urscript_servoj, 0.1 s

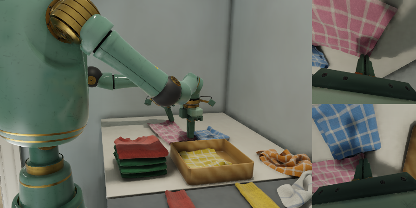R joints 50 21 -53 70 80 -107 -94, 527 -184 829, 1 0 -100, -28 -96 0, 2. L joints 45 -9 -28 53 32 -85 36, 603 32 832, 35 -10 -93, 28 96 0, 2. Torso joints 380. Base. Camera -233 -977 1222, 58 78 -24, 81 -59 1
servoj([0.8788, 0.3719, -0.9299, 1.2236, 1.3948, -1.8719, -1.6428]) # right
rq_move(251) # right
servoj([0.7914, -0.1546, -0.4817, 0.9182, 0.5512, -1.4761, 0.6281]) # left
rq_move(250) # left
set_torso([0.380])
set_base([0.000, 0.000, 0.0000])

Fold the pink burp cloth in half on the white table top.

servoj([0.8770, 0.3726, -0.9287, 1.2199, 1.3849, -1.8600, -1.6522]) # right
rq_move(254) # right
servoj([0.7928, -0.1534, -0.4847, 0.9083, 0.5479, -1.4567, 0.6207]) # left
rq_move(255) # left
set_base([0.000, 0.000, -0.0001])
